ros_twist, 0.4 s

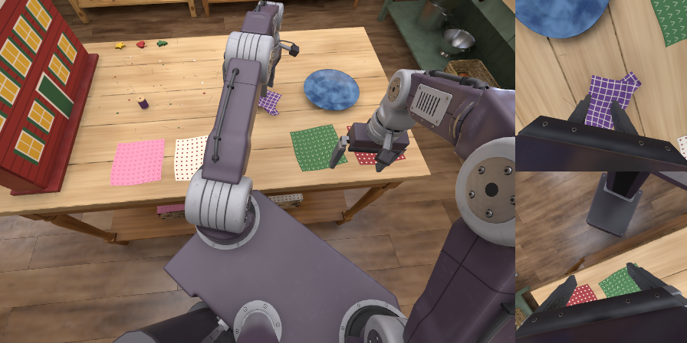R 384 31 138, 0 0 -100, -57 82 0, 110. L 520 438 43, 1 1 -100, -98 -22 -1, 44. Camera -10 42 698, 34 28 -90, 64 -77 0

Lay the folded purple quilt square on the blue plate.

right_twist: {linear: {x: 0.000, y: 0.000, z: 0.000}, angular: {x: 0.00, y: 0.00, z: 0.00}}
right_gripper: {position: 0.110}
left_twist: {linear: {x: 0.002, y: 0.000, z: -0.056}, angular: {x: -0.01, y: 0.05, z: 0.00}}
left_gripper: {position: 0.045}
